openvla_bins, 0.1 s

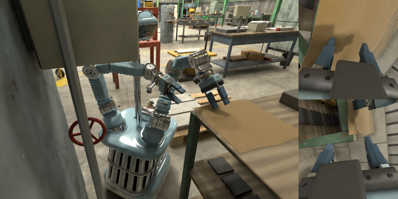R 151 -15 839, 67 61 -42, 11 -64 -76, 67. L 312 18 748, 39 91 -13, 42 -30 -86, 54. Camera 1311, -1 -88 -48

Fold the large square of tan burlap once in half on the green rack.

128 128 128 128 128 128 183 130 120 130 128 128 128 154
